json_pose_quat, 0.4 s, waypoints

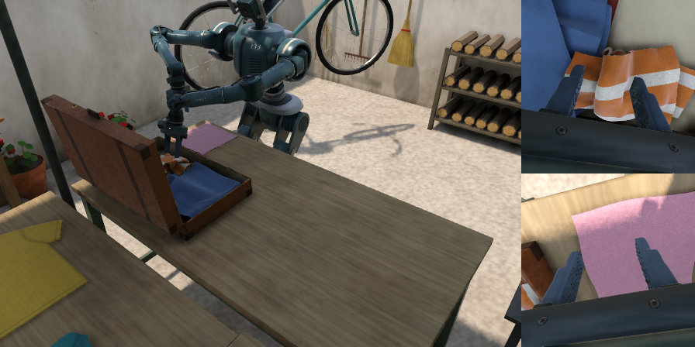R 360 -212 133, 1 0 -100, -100 -4 -1, 59. L 607 33 119, 29 2 -96, 4 -100 -1, 53. Base. Camera 1440 1313 1013, -60 -57 -56, -67 74 -2
{"right": {"position": [0.360, -0.212, 0.133], "rotation": [0.004, -0.720, 0.694, -0.002], "gripper": 0.059}, "left": {"position": [0.607, 0.033, 0.119], "rotation": [0.008, -0.989, -0.017, -0.148], "gripper": 0.053}, "base": [0.000, 0.000, 0.000]}

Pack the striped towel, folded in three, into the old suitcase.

{"left": {"position": [0.617, 0.034, 0.072]}}
